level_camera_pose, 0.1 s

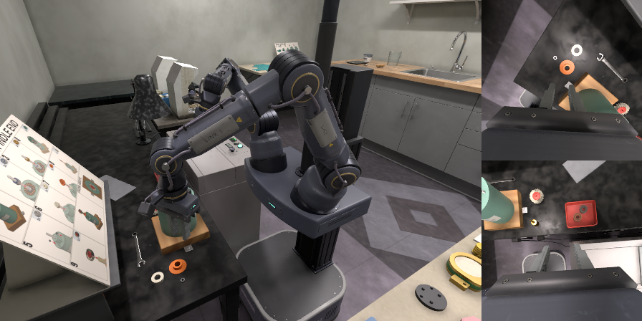R -170 413 889, -33 93 -18, -47 0 88, 48. L -158 478 470, 1 100 0, -88 1 47, 26. Base. Camera 1366, 0 49 87, 100 0 0
R457603472467593482453500588048 L461620367501600500412501547026 B500500500

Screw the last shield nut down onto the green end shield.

L461625363500600500406500533026
